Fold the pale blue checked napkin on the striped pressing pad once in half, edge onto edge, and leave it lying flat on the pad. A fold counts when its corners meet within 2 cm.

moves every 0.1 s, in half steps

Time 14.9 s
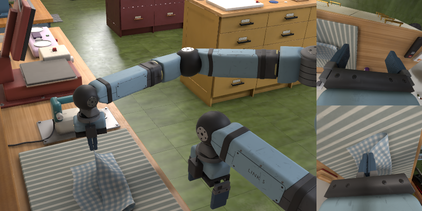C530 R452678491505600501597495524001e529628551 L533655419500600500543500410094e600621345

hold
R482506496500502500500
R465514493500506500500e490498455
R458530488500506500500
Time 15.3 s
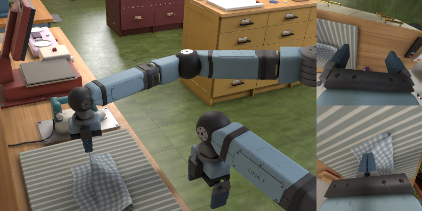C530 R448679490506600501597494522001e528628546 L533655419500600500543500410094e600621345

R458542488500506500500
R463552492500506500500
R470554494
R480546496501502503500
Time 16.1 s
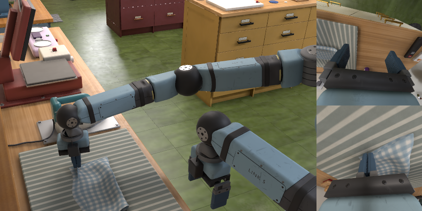C530 R438694488505600501598495518001e527634526 L533655418500600500543500410094e600621345

hold
hold
R500504500500500500522
hold
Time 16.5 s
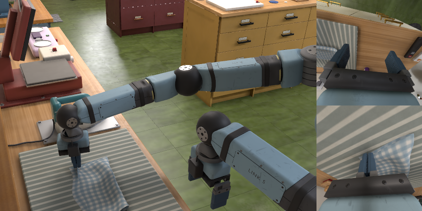C530 R438694488505600501598495518005e527634527 L533655418500600500543500410094e600621345

hold
hold
R500496500
R501482503
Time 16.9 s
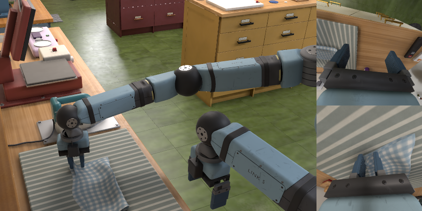C530 R438694488505600501598495518023e527634527 L533655418500600500543500410094e600621345

R503466505500498500540
R506440513500492500540
R513418523499490502540e501458568
R525414540499488502530
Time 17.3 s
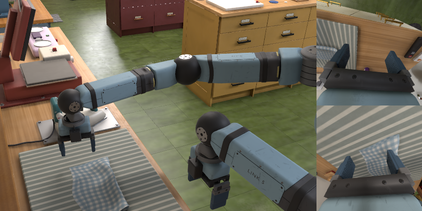C530 R440679492504600501597496524093e527628536 L533655418500600500543500410094e600621345

R535424555499488502500
R540438566497488501500
R543450573497488501500
R548460579499488502500
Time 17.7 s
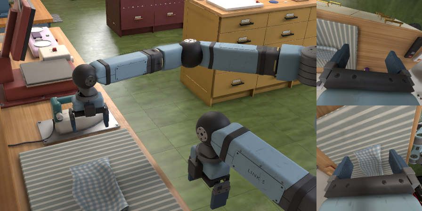C530 R449666506501600501594498533093e531623559 L533655418500600500543500410094e600621345

R551468582499490502500e537486598
R553478583500490500500e545488595
R553486583498490499500e547490589
R547494576498490499500
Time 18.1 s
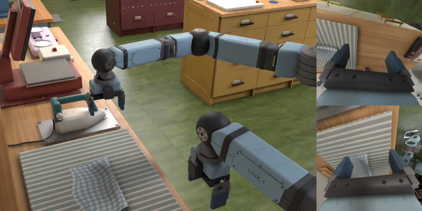C530 R461662524500600500592500540093e541620580 L533655418500600500543500410094e600621345

R540498564500492500500
R524498537
R508500513500498500500
hold
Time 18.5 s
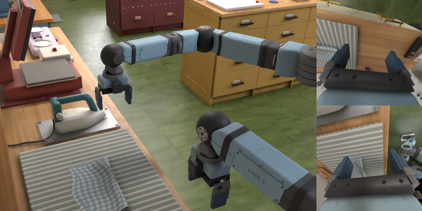C530 R465661531500600500590500543093e547620589 L533655419500600500543500410094e600621345

hold
hold
hold
hold
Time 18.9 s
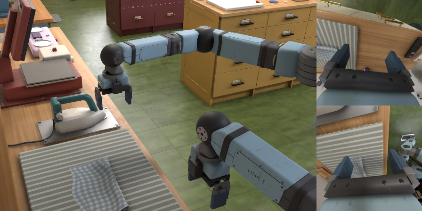C530 R465662531500600500590500543093e547620589 L533655419500600500543500410094e600621345

hold
hold
hold
hold
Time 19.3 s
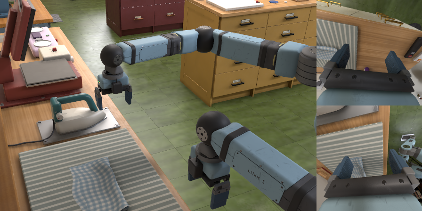C530 R465662531500600500590500543093e547620589 L533655419500600500543500410094e600621345

hold
hold
hold
hold
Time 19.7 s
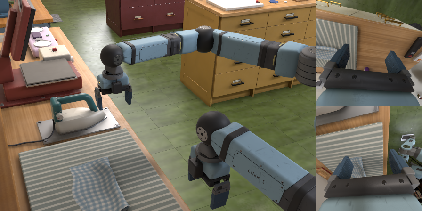C530 R465662531500600500590500543093e547620589 L533655419500600500543500410094e600621345

done
